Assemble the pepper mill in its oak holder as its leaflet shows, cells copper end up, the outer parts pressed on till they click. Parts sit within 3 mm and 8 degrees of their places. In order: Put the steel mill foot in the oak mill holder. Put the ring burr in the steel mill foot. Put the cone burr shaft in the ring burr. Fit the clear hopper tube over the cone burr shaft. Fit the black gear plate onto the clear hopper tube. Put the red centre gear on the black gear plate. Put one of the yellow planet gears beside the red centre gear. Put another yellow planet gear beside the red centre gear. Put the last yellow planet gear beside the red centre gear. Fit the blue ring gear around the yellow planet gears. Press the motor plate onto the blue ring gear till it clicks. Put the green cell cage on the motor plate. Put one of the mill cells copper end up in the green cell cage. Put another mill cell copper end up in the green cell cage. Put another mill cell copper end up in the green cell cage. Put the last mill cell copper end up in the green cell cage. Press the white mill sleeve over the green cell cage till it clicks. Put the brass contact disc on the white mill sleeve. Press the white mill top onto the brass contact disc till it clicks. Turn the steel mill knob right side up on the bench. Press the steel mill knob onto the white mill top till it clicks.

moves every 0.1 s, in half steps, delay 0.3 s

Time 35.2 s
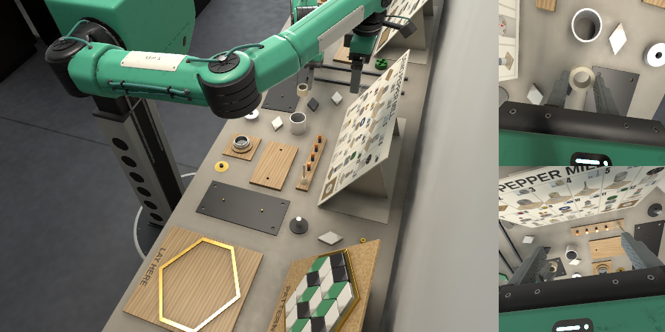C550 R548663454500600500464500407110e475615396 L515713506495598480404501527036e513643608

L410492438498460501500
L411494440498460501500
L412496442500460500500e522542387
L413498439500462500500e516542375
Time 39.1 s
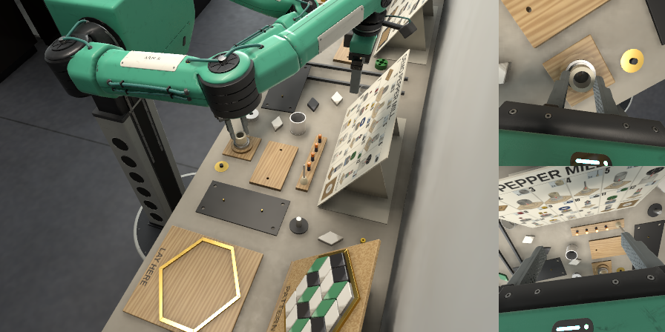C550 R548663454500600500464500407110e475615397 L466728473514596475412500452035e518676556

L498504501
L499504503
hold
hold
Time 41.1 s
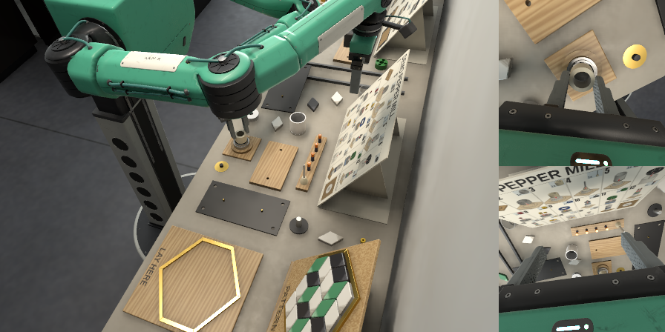C550 R548663454500600500464500407110e475615396 L466728473508599485412500452035e519674554

hold
hold
hold
hold
L496504498
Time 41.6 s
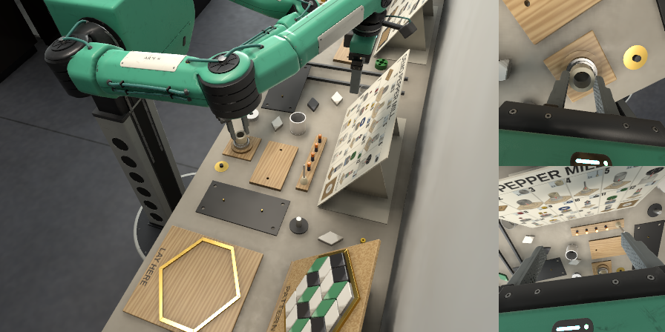C550 R548663454500600500464500407110e475615397 L466729473509598485412500452035e519675553

hold
hold
hold
hold
L497506502
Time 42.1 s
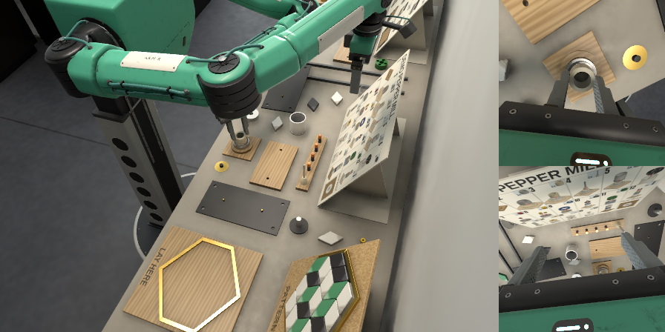C550 R548663454500600500464500407110e475616397 L466729473508599485412500452035e519675553

L497514502
L498518501
L500516500
hold
hold
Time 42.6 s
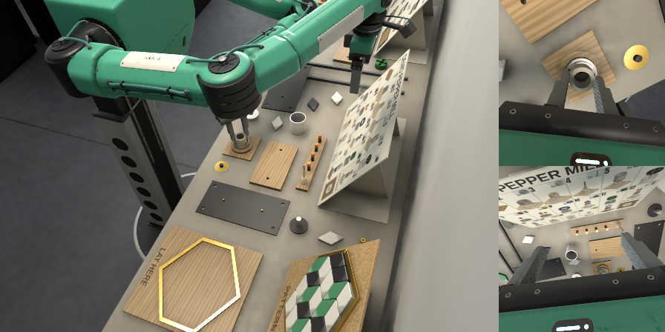C550 R548663454500600500464500407110e475615397 L465731473508599485412500452035e518676554

hold
L497500499500500500514
L497500499500500500510
hold
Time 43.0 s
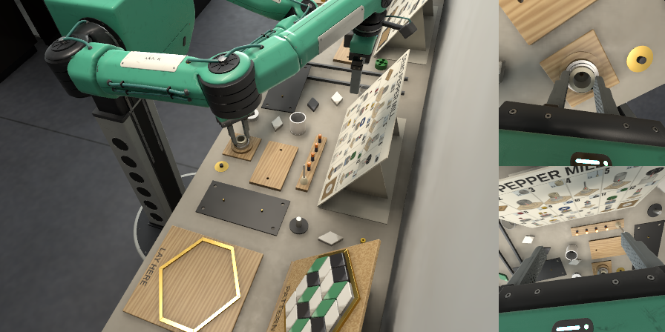C550 R548663454500600500464500407110e475615397 L466733473508599485412500452035e518677554

L498498501
hold
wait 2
R483500480 L506480494
R468502456 L515464486500498500500
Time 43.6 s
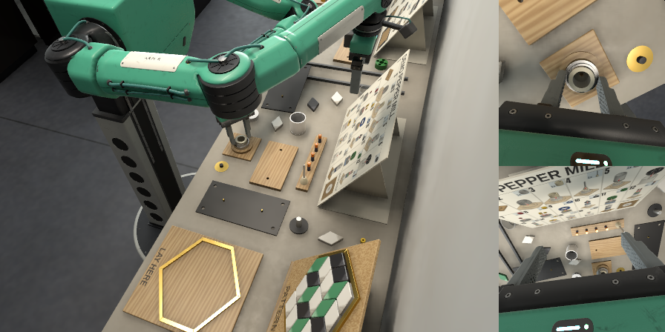C550 R548663454500600500464500407110e475615397 L466733473508599485412500452045e518677554

R454504430 L529456470503486501500e515472479
R444506414 L542460455505476504500e514474473
R438506404 L561466443506470506500e510478470
R436504401 L572472438506468506481e508480471
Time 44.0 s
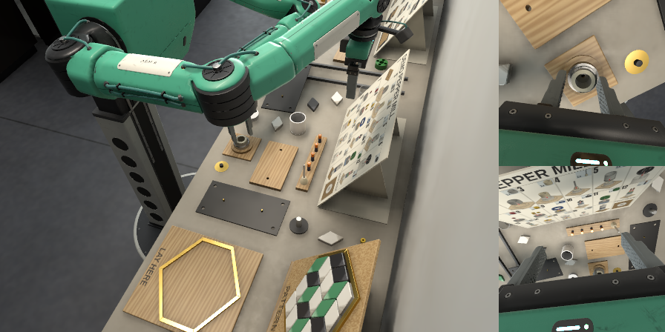C550 R544663448500600500464500407110e473616392 L468729471508599485413500451045e519675554

R437504403 L576472436506468506500
R435506404 L575470435503468505500
R435506404 L573472436503468505500
R437506403 L573472436505468504500
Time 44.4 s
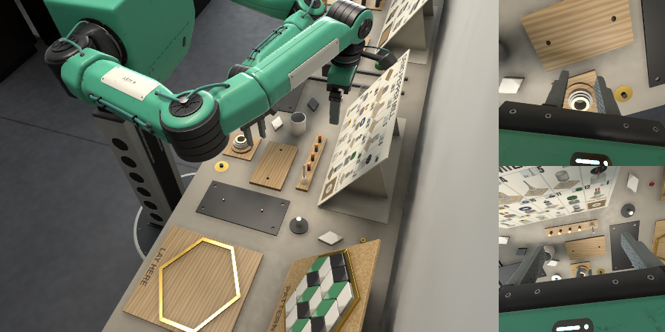C550 R532665428500600500464500407110e461617374 L481722459507599491425499433028e521670547

R437506403 L573472436506468506500
R435506404 L571472439505468504500e499476449
R436506405 L566476447503468505500e497476450
R436504405 L557480455503470505500
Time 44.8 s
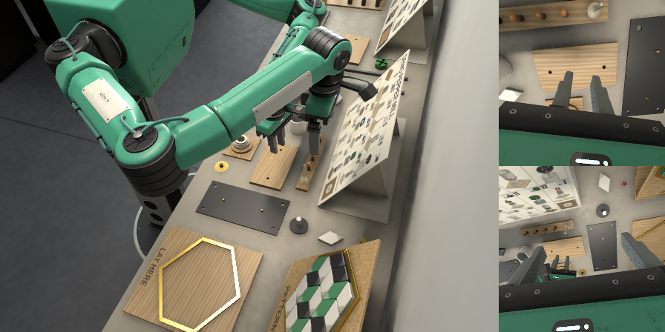C550 R519666408500600500464500407110e444619358 L497716445504600496443499418026e521667538

R437506407 L543498466502480503500
R439506406e416508467 L531508478
R440506408e420502474 L516510492499498498500
R442504411 L504502500
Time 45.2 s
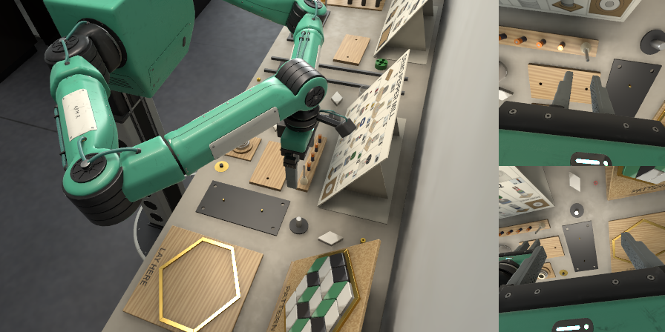C550 R506668387500600500464500407110e425622347 L510712434500600500462500407026e520663528

R450504423
R459500438
R476500465 L499500503500500500500
hold
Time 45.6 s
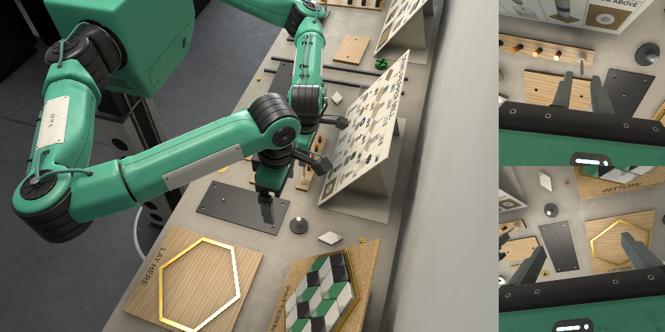C550 R494670368500600500464500407110e407623341 L513714432500600500464500407026e519663525

L499498503
hold
hold
hold
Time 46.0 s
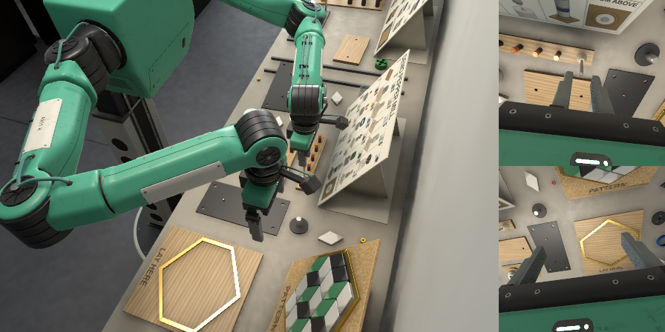C550 R490670361500600500464500407110e400624339 L513714432500600500464500407026e519663525

R498496504
R497494507 L498498504
hold
hold
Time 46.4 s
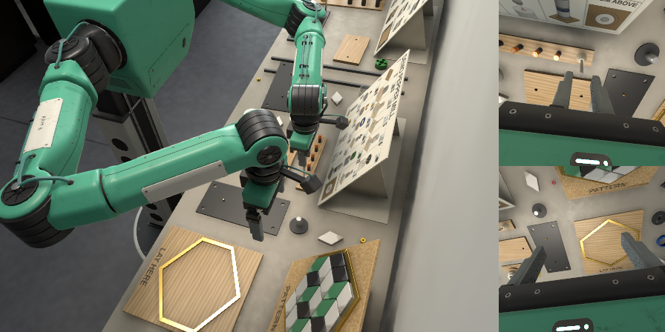C550 R490670361500600500464500407110e400624339 L513714432500600500464500407026e519663525

hold
L498514504
L498530504
L499540503
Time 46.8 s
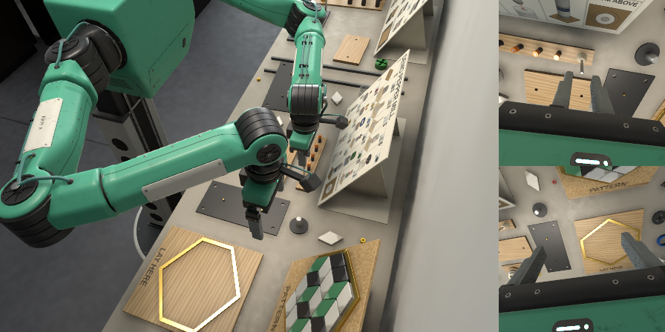C550 R490670362500600500464500407110e400624339 L513714432500600500464500407026e519663525

L498540501
L498534501
L499524503
L498512504
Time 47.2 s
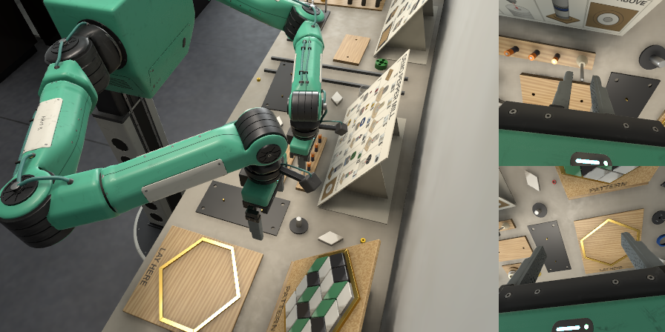C550 R490670362500600500464500407110e400624339 L513720432500600500464500407026e518666525

hold
hold
L499498503500500500474
hold
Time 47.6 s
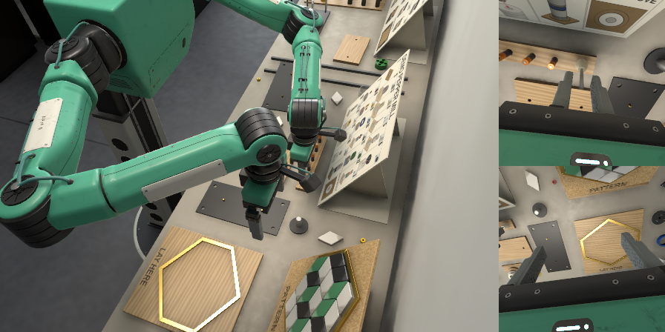C550 R490670362500600500464500407110e400624339 L513725432500600500464500407026e517668525

hold
hold
hold
hold
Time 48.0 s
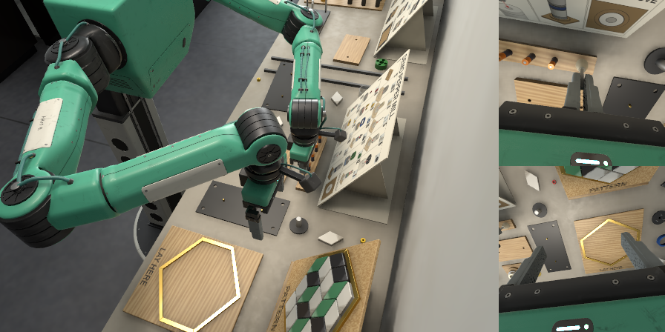C550 R490670362500600500464500407110e400624339 L513725432500600500464500407005e517668525

hold
hold
L499498503
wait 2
L499474506e506482499
L494448509
L475436525
L450442545
L429462563
L416484573
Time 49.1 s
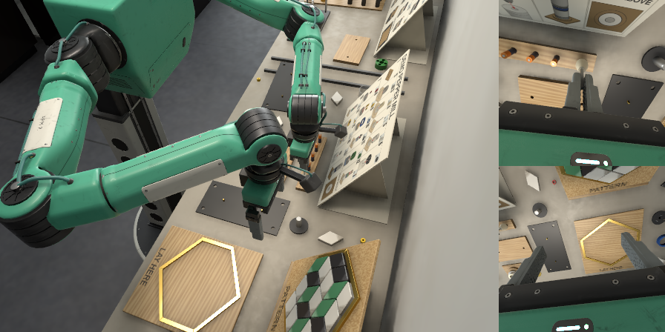C550 R490670362500600500464500407110e400624339 L513720432500600500464500407005e519665526

L411500577e502518546
L412500578
L410498579
L409498580
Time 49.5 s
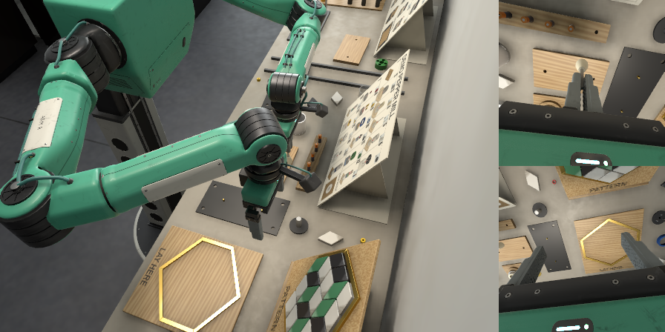C550 R490670362500600500464500407110e400624339 L500712444500600500464500407005e521666534

L409500578
L413504573e499504522
L428514562e508488516
L447524547e504494514
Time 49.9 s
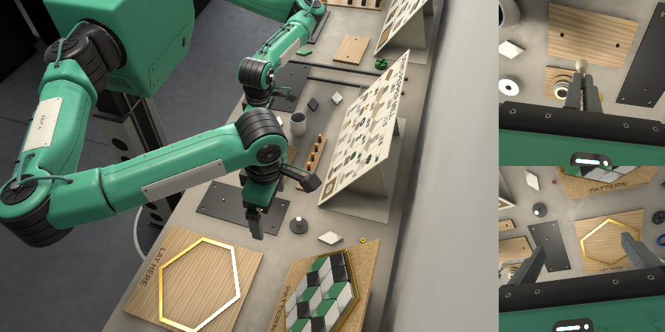C550 R490670362500600500464500407110e400624339 L482712459500600500464500407005e520670543

L470524528
L490514514
L498506504
hold
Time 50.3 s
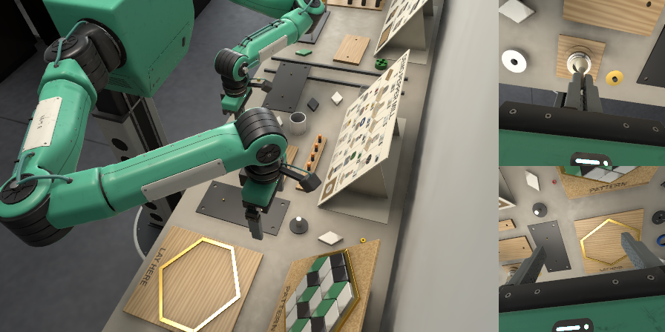C550 R490670362500600500464500407110e400624339 L467715472500600500464500407005e521670547

hold
hold
L497504502
L497510502
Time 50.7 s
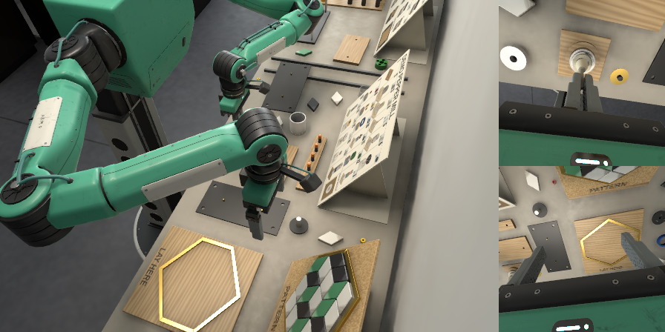C550 R490670362500600500464500407110e400623339 L466717473500600500464500407005e520671548

hold
hold
hold
L499508503
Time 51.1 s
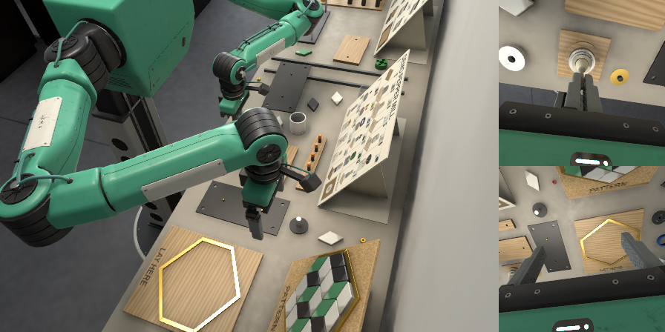C550 R490670362500600500464500407110e400623339 L466718473500600500464500407005e520672548

L499516503
L498518504
L499514503
hold
hold
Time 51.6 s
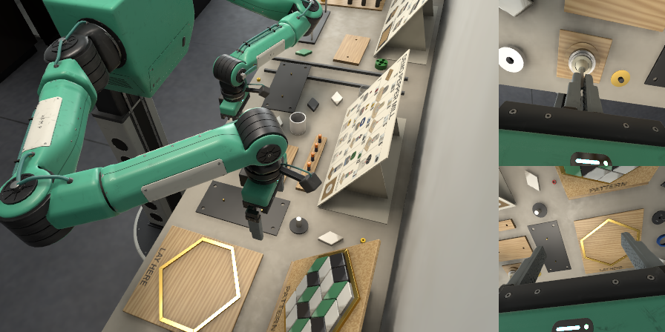C550 R490670362500600500464500407110e400623339 L466720473500600500464500407005e519673548

hold
L497504502
L497510502
L497508502
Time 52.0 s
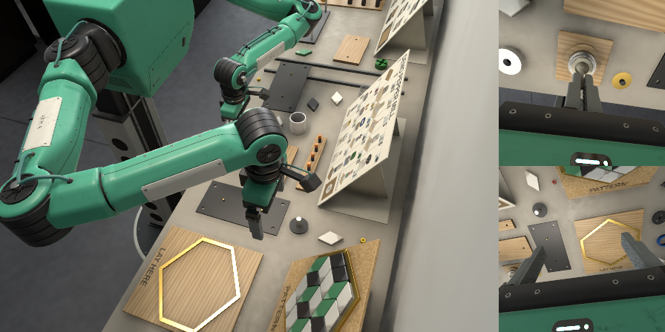C550 R490670362500600500464500407110e400623339 L466722473500600500464500407005e519674549

hold
hold
L499500503
L499502503
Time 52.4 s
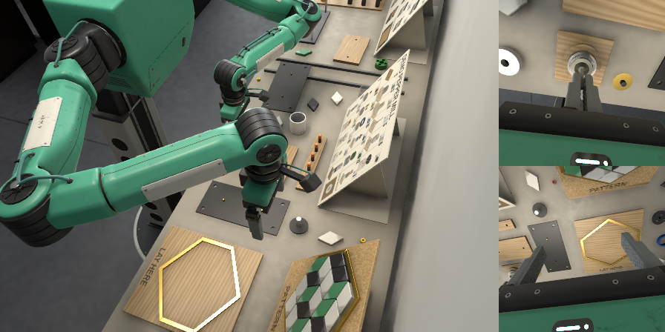C550 R490670362500600500464500407110e400623339 L466724473500600500464500407005e519675549

hold
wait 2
L498500501500500500514
L498500501500500500510
hold
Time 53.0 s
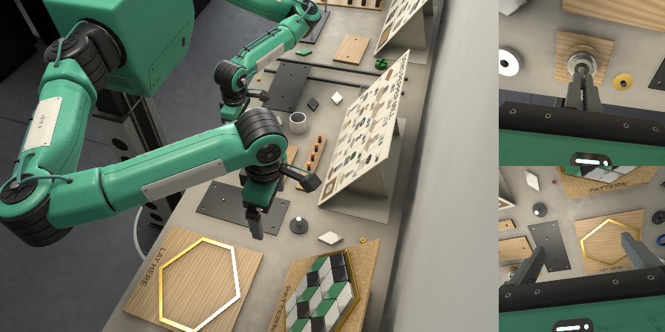C550 R490670362500600500464500407110e400623339 L466724473500600500464500407005e518675549

L498498504
hold
hold
hold
L501474502
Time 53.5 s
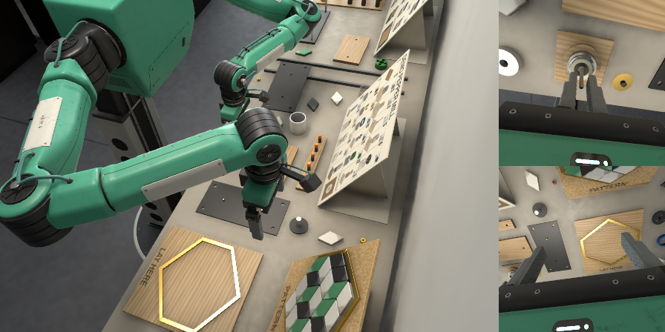C550 R490670362500600500464500407110e400623339 L466724473500600500464500407015e518675549

L508450505
L527434514499506498500
L551436525498512497540
L577458537495518496540
L592488546495522496540
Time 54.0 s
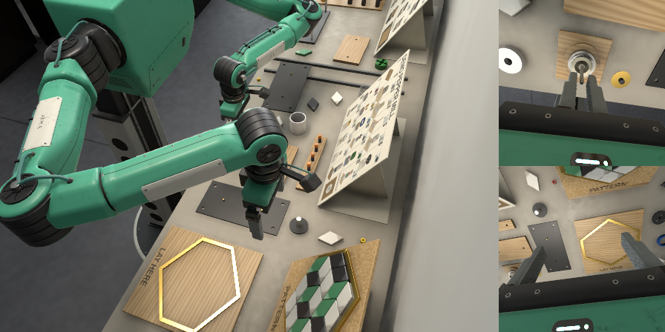C550 R490670362500600500464500407110e400623339 L466720473500600500464500407015e519673548

L602504550495524496533e507458609
L604508550495526496500e499458604
L606510549497526495500
L606512549497524495500
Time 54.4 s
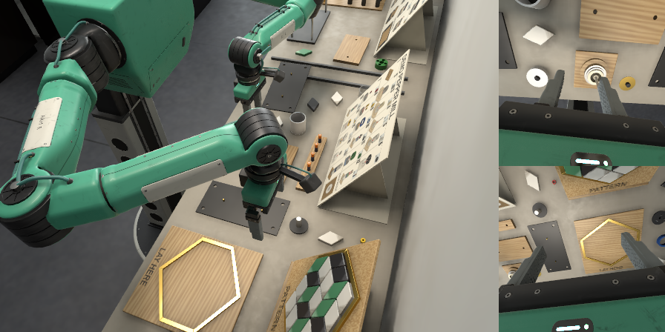C550 R490670362500600500464500407110e400623339 L481711479502600498453499412058e523664562

L608512548495524496500
L605512548494524494500
L602512550496524493500
L599510549496524493500
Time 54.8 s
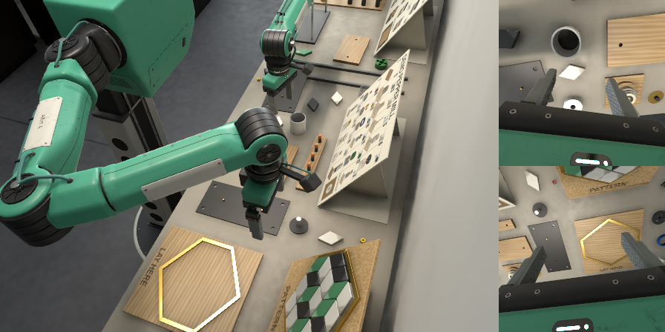C550 R490670362500600500464500407110e400624339 L503714489504600494438498422072e522656583

L598508547495524496500e484478543
L600508546495524496500
L600508546496524493500
L601508548496524493500
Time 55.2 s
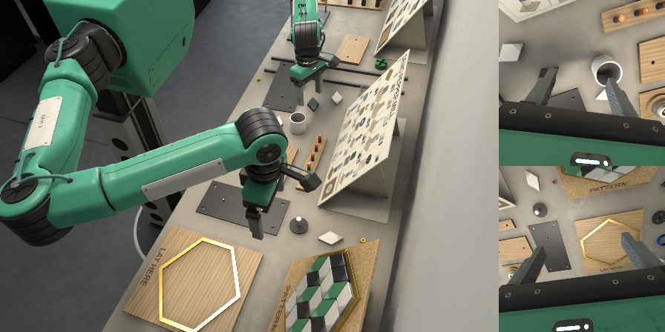C550 R490670362500600500464500407110e400624339 L525716499506599490425498434072e518652597

L601508548495524496500
L600508544495526496500
L596512541496526493500
L590516538496524493500
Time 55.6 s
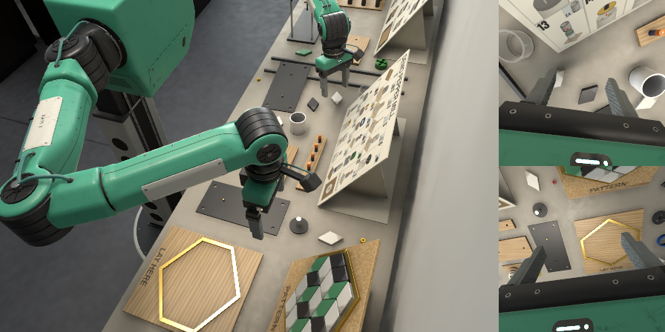C550 R490670362500600500464500407110e400624339 L546718508507599486415498448072e515649604

L567522531497516495500e505502490
L542522521
L517514513
hold
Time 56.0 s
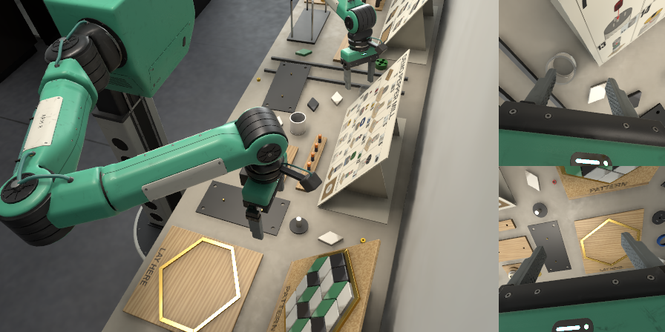C550 R490670362500600500464500407110e400624339 L566721517506598481407499464072e514649605

hold
hold
L498498501500502500500
L498502501
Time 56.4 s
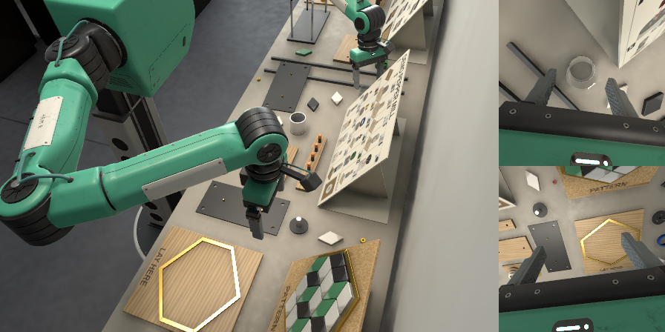C550 R490670362500600500464500407110e400623339 L572724520507598480406500467072e515649604

L498516501
L497532502
L497542502
L497544499
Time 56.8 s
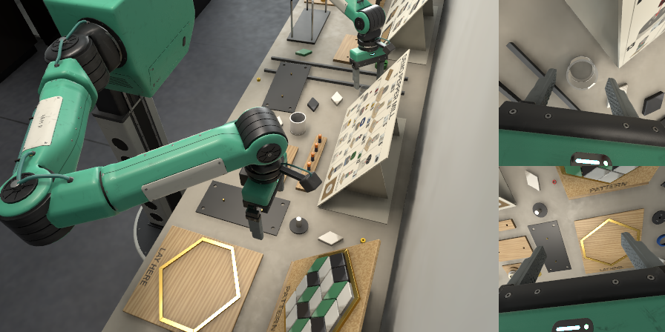C550 R490670362500600500464500407110e400623339 L572725520507598480405500468072e515650604

L498538501
L499526503
L498512501
L497504502
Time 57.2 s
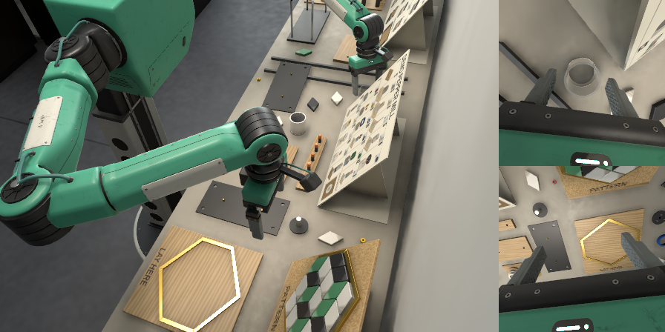C550 R490670362500600500464500407110e400623339 L572733520506598480405500468072e514653603

L498498501
L498498501500500500460
L498498501500500500460
L498498501500500500460
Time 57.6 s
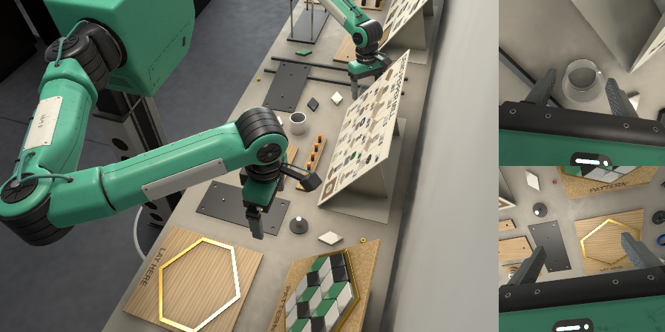C550 R490670362500600500464500407110e400623339 L572737520507598480405500468072e514655602

L498498501500500500490
L498498501500500500490
L498498501500500500490
hold
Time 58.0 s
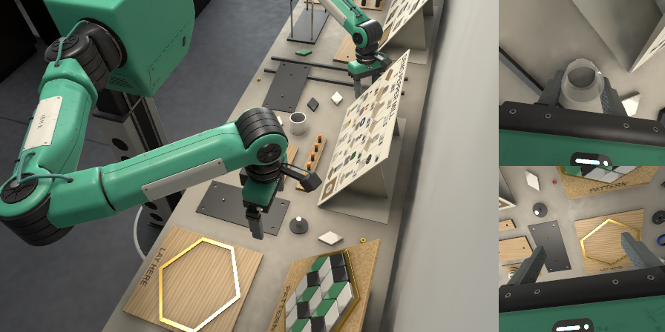C550 R490670362500600500464500407110e400623339 L572737520506598480405500468051e514655602

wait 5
L497498499
hold
hold
hold
L498474501
L496448500
L478428499
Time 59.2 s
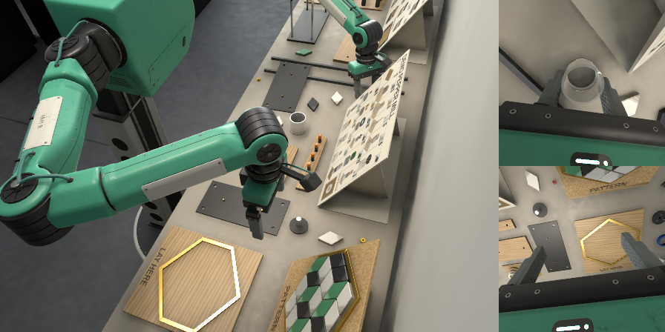C550 R490670362500600500464500407110e400623339 L572737520506598480405500468051e514655602

L453426496e494466525
L423442494
L399468490
L386486484
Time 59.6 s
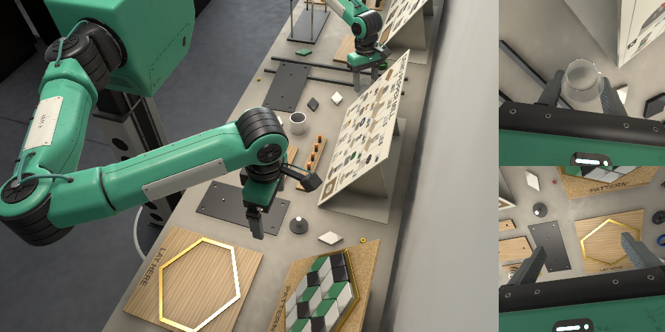C550 R490670362500600500464500407110e400623339 L571728520507598480405500468051e514652604

L386488476
L388488468
L389486458e506502491
L389484451
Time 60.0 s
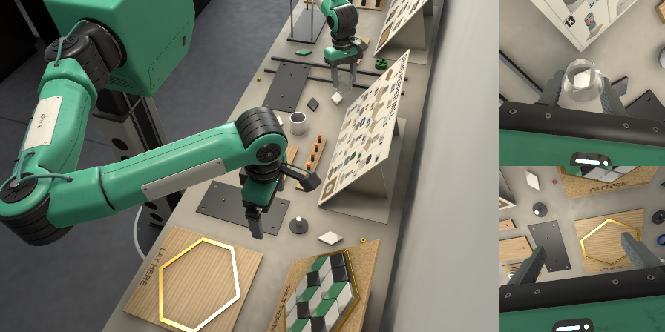C550 R490670362500600500464500407110e400623339 L549720517507598480405500468051e510648612

L392484447
L396486447
L400484445
L402484445
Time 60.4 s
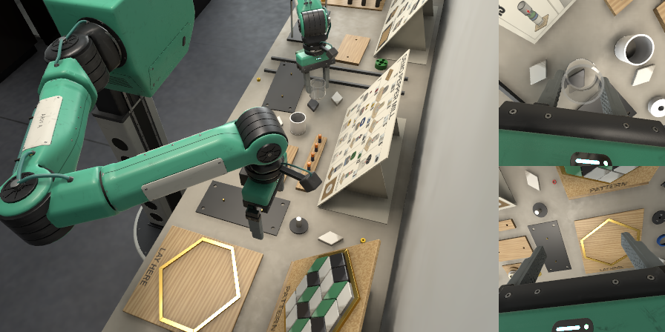C550 R490670362500600500464500407110e400623339 L526717508507598480405500468051e511648611

L400484445e533520428
L400484445
L401484446
L399486447
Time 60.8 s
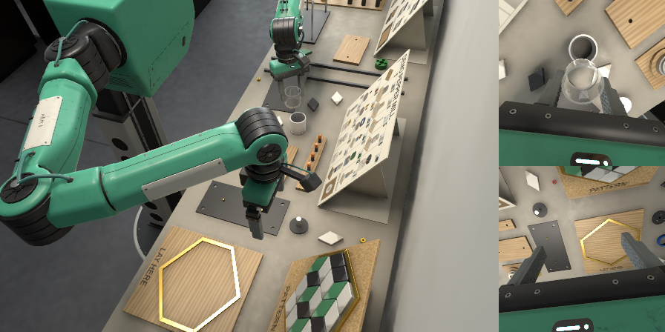C550 R490670362500600500464500407110e400623339 L506714496507598480405500468051e516653601

L402484448
L405484446
L408486447e509526379
L423502456e500526398
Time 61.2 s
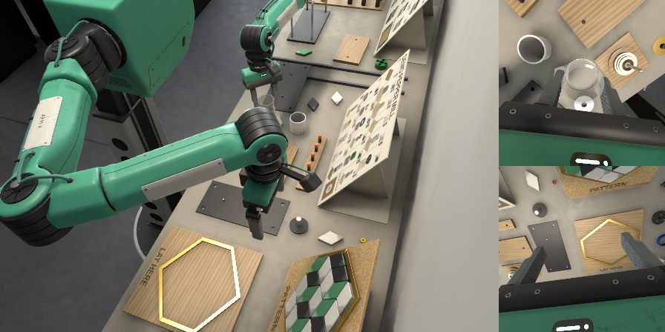C550 R490670362500600500464500407110e400623339 L485711485507598480405500468051e521659582

L443518469
L470532486
L488536500
L496536505
